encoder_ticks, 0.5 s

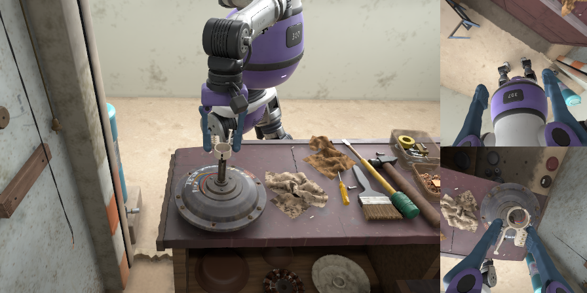R joints 101 29 94 45 81 81 153, 461 -763 1042, 12 -12 -99, -72 -69 0, 42. L joints 118 1 -78 82 -63 105 -93, 372 -59 1232, 0 0 -100, 0 -100 0, 100. Torso joints 256. Camera 829 -1208 1467, -51 61 -60, 74 67 4
3194,2375,3122,2558,2971,2972,3783,42,3391,2061,1157,2981,1331,3238,993,100,256

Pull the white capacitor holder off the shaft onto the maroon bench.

3200,2376,3117,2556,2969,2976,3784,32,3391,2061,1157,2981,1331,3238,993,100,256
